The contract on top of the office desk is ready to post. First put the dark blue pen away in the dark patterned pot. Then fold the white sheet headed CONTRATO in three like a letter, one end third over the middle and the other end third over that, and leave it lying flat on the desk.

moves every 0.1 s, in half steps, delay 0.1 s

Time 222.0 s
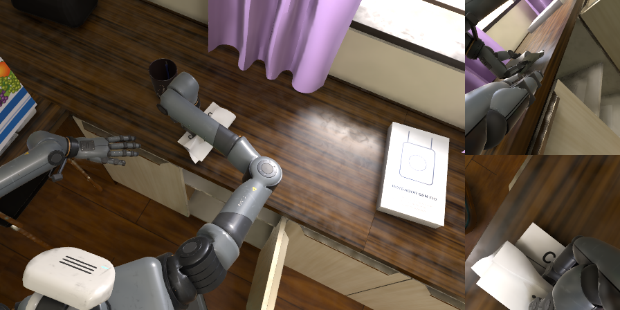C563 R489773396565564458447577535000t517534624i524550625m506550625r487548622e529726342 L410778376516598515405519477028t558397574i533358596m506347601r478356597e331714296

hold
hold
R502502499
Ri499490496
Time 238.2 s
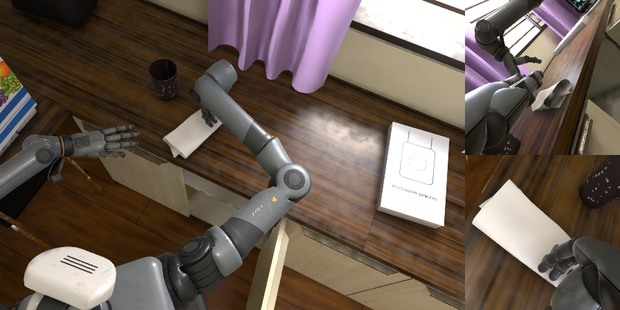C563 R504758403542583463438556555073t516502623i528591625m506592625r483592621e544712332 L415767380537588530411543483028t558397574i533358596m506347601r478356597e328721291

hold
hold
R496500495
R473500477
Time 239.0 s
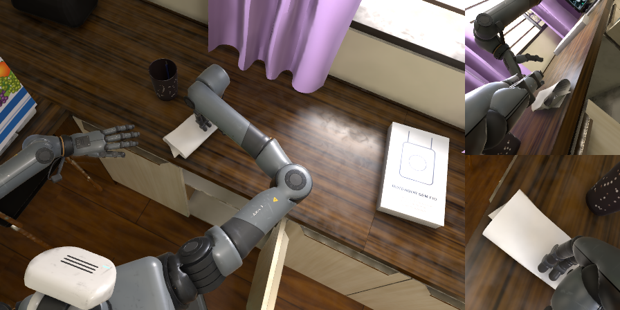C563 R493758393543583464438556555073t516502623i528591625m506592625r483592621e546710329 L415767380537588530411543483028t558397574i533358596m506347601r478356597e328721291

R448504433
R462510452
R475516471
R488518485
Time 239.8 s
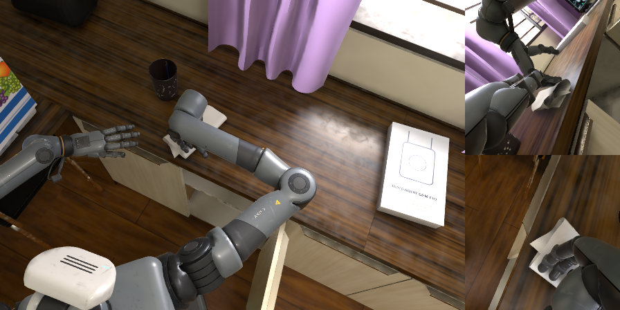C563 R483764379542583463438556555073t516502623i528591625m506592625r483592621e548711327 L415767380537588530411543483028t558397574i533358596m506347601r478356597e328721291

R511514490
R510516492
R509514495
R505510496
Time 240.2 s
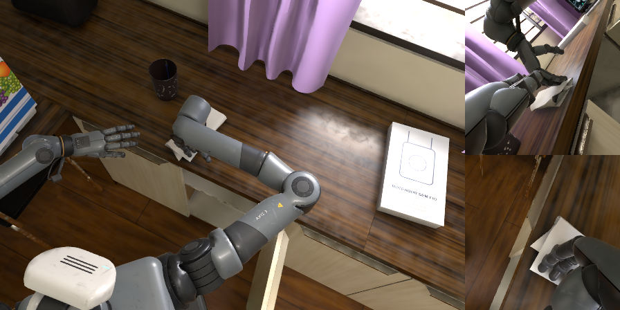C563 R485767376542583463438556555073t516502623i528591625m506592625r483592621e550709324 L415767380537588530411543483028t558397574i533358596m506347601r478356597e328721291

hold
hold
hold
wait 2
R500504500
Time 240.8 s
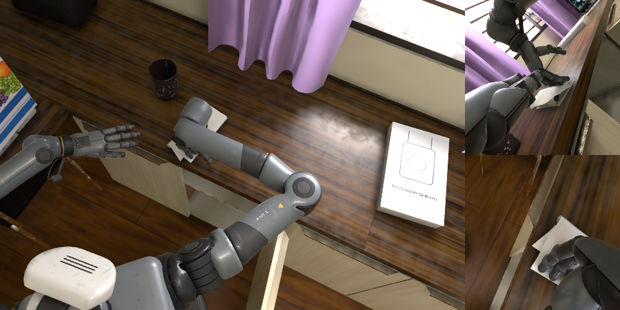C563 R486768376542583463438556555073t516502623i528591625m506592625r483592621e550709324 L415767380537588530411543483028t558397574i533358596m506347601r478356597e328721291

R502508499
R502510499
R499508498
hold
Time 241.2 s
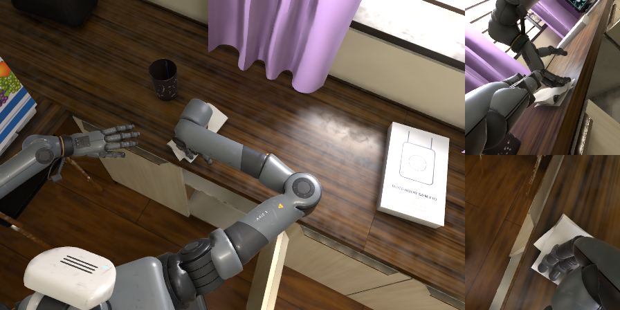C563 R486770376542583463438556555073t516502623i528591625m506592625r483592621e550710324 L415767380537588530411543483028t558397574i533358596m506347601r478356597e328721291

hold
R500496500
R502492499
R502488499
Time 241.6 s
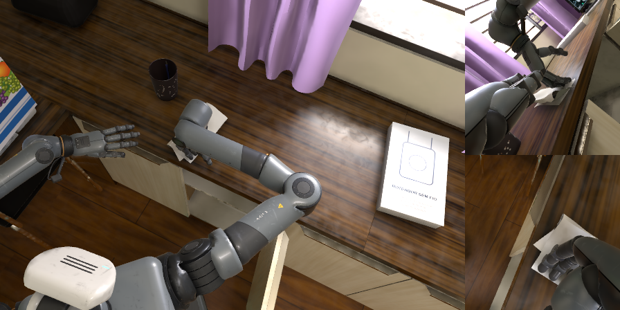C563 R486769376542583463438556555073t516502623i528591625m506592625r483592621e550709324 L415767380537588530411543483028t558397574i533358596m506347601r478356597e328721291

R500486500
R500484500
R502482499
R500478500
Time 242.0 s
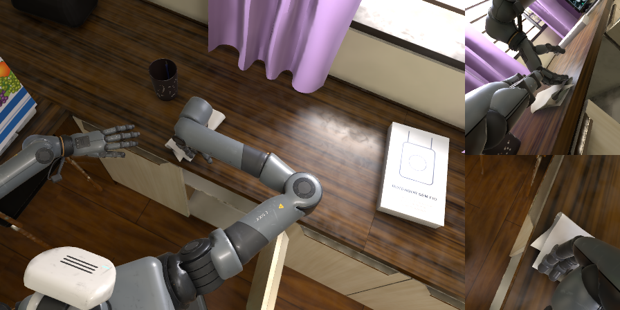C563 R486766376542583463438556555073t516502623i528591625m506592625r483592621e550708324 L415767380537588530411543483028t558397574i533358596m506347601r478356597e328721291

R500474500
R500470500
R500470500
R500480500
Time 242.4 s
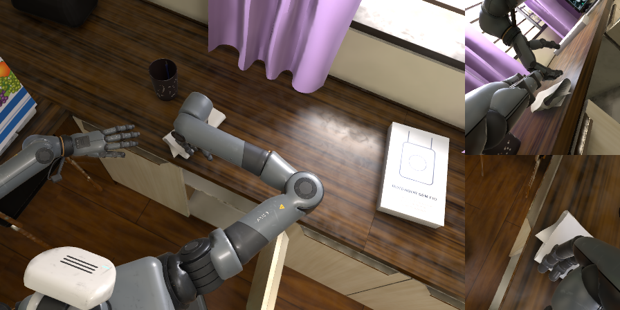C563 R486760376542583463438556555073t516502623i528591625m506592625r483592621e550706324 L415767380537588530411543483028t558397574i533358596m506347601r478356597e328721291

hold
hold
hold
R490494508507498508500
R479490518517496518500
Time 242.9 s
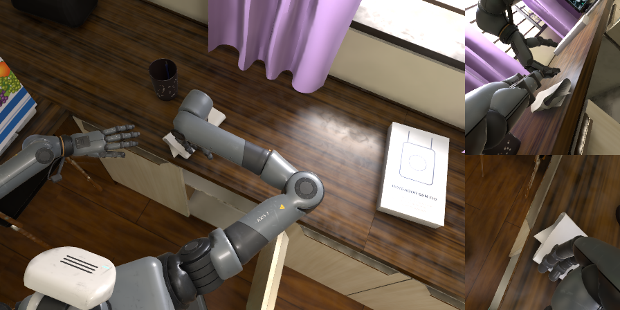C563 R486759376542583463437555555073t516502623i528591625m506592625r483592621e551705323 L415767380537588530411543483028t558397574i533358596m506347601r478356597e328721291

R471490527520494523500
R466492531519494525500
R462498532519496525500
R462504532519496525500
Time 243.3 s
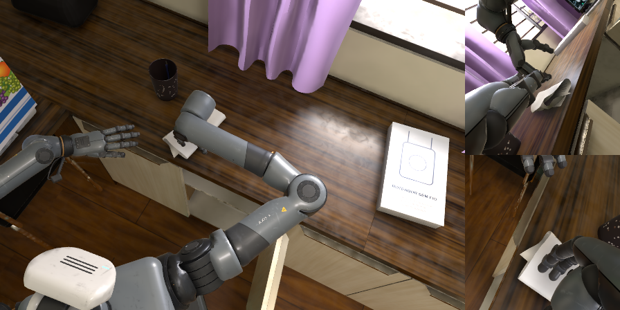C563 R480757382530592476428538559073t516502623i528591625m506592625r483592621e552705322 L415767380537588530411543483028t558397574i533358596m506347601r478356597e328721291

R465508529519496525500
R473512526519496523500
R481520519516496522500
R489526512513496519500
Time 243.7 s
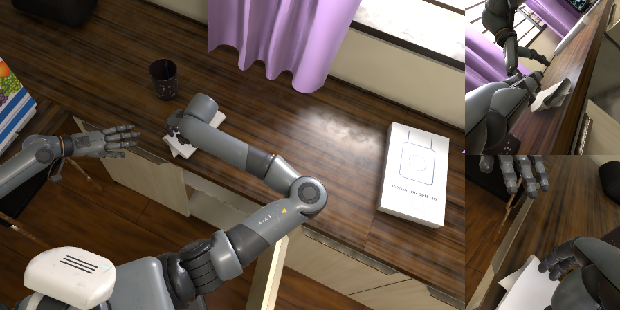C563 R472759389513599490422516560073t516502623i528591625m506592625r483592621e552707320 L415767380537588530411543483028t558397574i533358596m506347601r478356597e328721291

R496526506510498511500
R496524501
R496522501
R495522504497500499500
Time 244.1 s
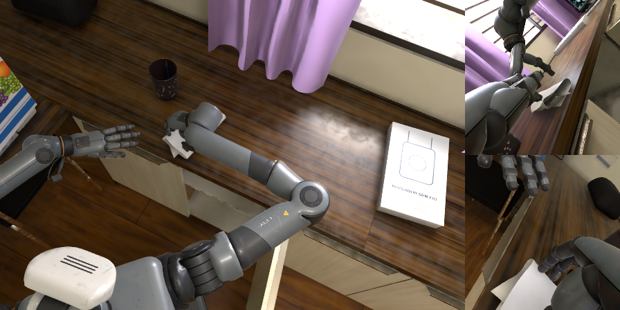C563 R470765391504600498420505560073t516502623i528591625m506592625r483592621e554709318 L415767380537588530411543483028t558397574i533358596m506347601r478356597e328721291

R495518504497500497500
R491514505499500496500
R489510506499500496500
R486508509497500497500
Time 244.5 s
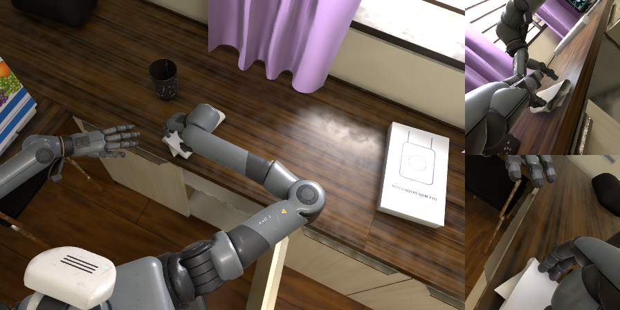C563 R468769392506600496420507559073t516502623i528591625m506592625r483592621e552714321 L415767380537588530411543483028t558397574i533358596m506347601r478356597e328721291

R485506512496500495500
R484506510496500493500
R489502506
hold
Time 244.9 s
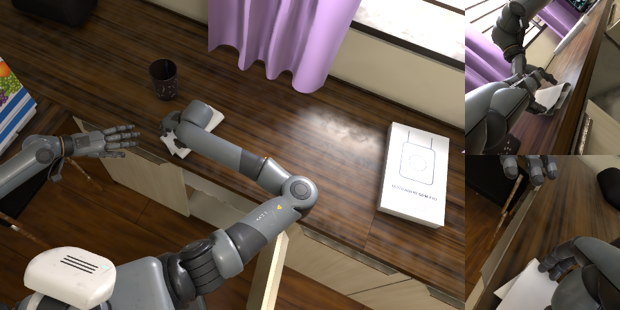C563 R466770394510599493420512559073t516502623i528591625m506592625r483592621e549717325 L415767380536588530411543483028t558397574i533358596m506347601r478356597e328721291

R500500500
hold
hold
hold
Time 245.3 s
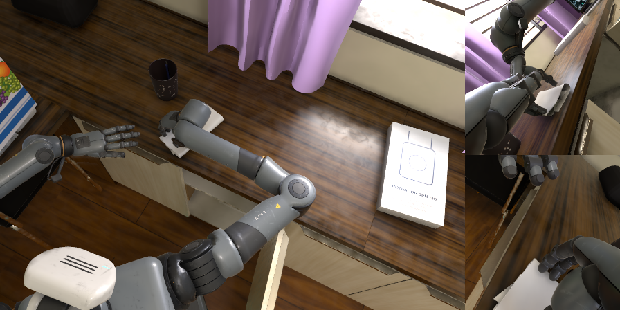C563 R465770394510599493420512559073t516502623i528591625m506592625r483592621e548718326 L415767380537588530411543483028t558397574i533358596m506347601r478356597e328721291

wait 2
R495504504497500497500
R489506506493500492500
R486508509492500490500
R486508509494500489500m500499499
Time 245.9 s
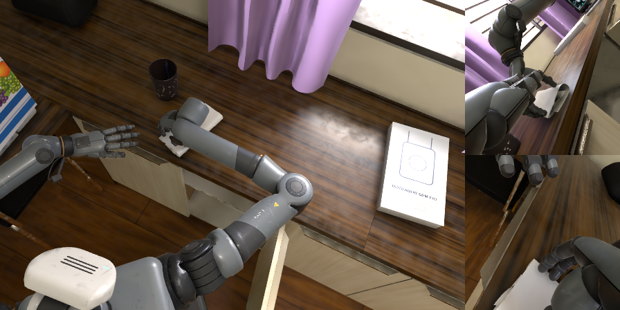C563 R464771395513599490421516559073t516502623i528591625m506592625r483592621e546719328 L415767380537588530411543483028t558397574i533358596m506347601r478356597e328721291

R489506506495498491500
R492504503496500493500
hold
R498500501499500498500
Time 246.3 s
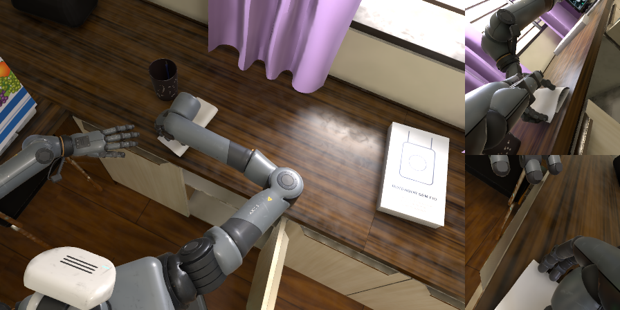C563 R462772396519597486422524558072t516502623i528591625m506591624r483592621e541722333 L415767380536588530411543483028t558397574i533358596m506347601r478356597e328721291

Ri500501500
hold
hold
hold
R504498499501500504500
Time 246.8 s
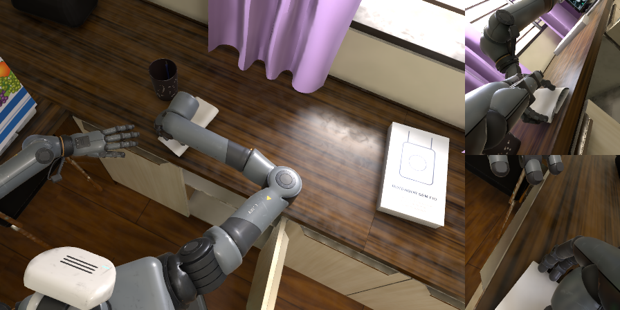C563 R462772396520597486422525558073t516502623i528591625m506591624r483592621e541722333 L415767380537588530411543483028t558397574i533358596m506347601r478356597e328721291

R506496498504500505500
R509496495506500506500
R512494492507500508500
R514494491506500511500
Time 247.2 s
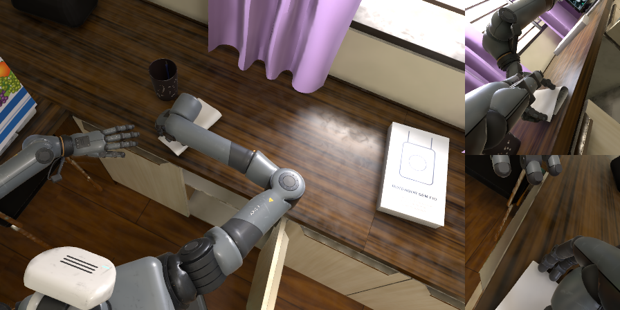C563 R463772395516598489421519558073t516502624i528592625m506591624r483592621e545720330 L415767380537588530411543483028t558397574i533358596m506347601r478356597e328721291

R514492491505500509500
R516492490504500507500
R516492490504500505500
R516492490503500503500
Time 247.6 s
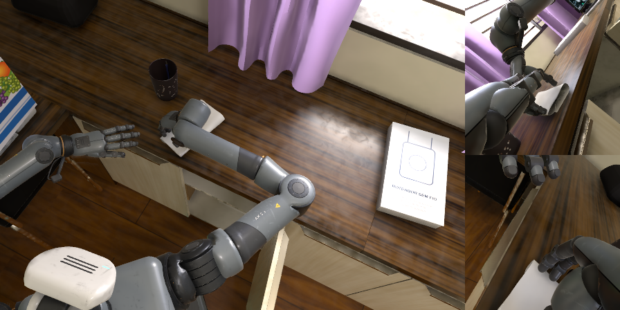C563 R466770394510599493420513559073t516502623i528592625m506591624r483592621e549718325 L415767380537588530411543483028t558397574i533358596m506347601r478356597e328721291

R513490489
R510488492497500499500
R507484496497500497500
R506478498496500493500
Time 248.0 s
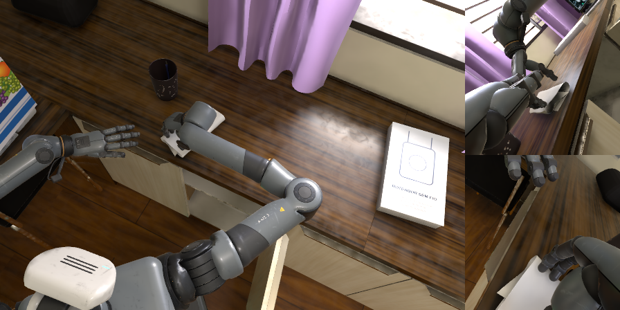C563 R468768392509599494420511559073t516502623i528592625m506591624r483592621e551714322 L415767380537588530411543483028t558397574i533358596m506347601r478356597e328721291

R504472499492500490500
R501466497489500487500
R501466497491500486500
R500478500495500491500
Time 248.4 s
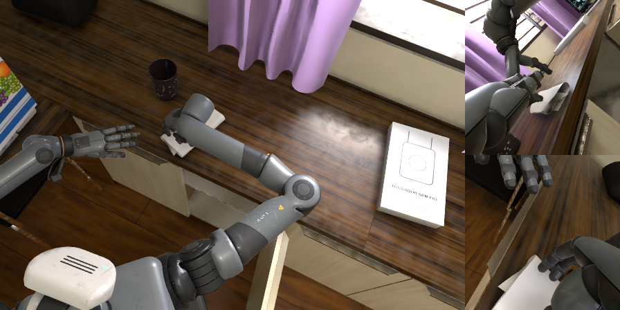C563 R470761391517598487421522558073t516502623i528592625m506591624r483592621e549712326 L415767380536588530411543483028t558397574i533358596m506347601r478356597e328721291

hold
hold
R502500499
R500502500
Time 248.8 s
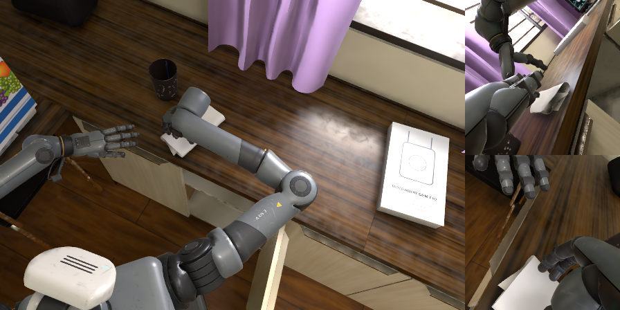C563 R470759391520597486422524558073t516502623i528592625m506591624r483592621e548712327 L415767380537588530411543483028t558397574i533358596m506347601r478356597e328721291

R492510503505506509500e508492491
R487522505512514515500e514494480 Le500500500
R488526502514516516500
R490528501514514516500
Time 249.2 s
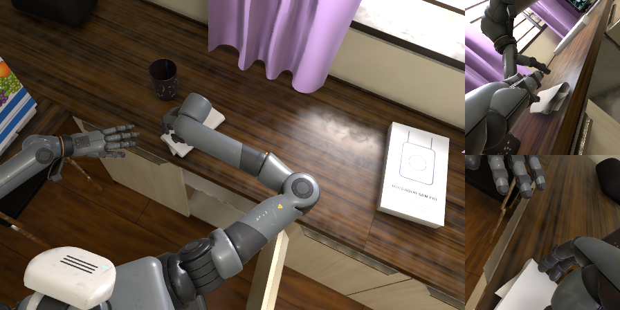C563 R467763392511599491425514565073t516502623i528592625m506591624r483592621e550712324 L415767380537588530411543483028t558397574i533358596m506347601r478356597e328721291

R492526501511510513500
R496518499
R497514503
R495514504
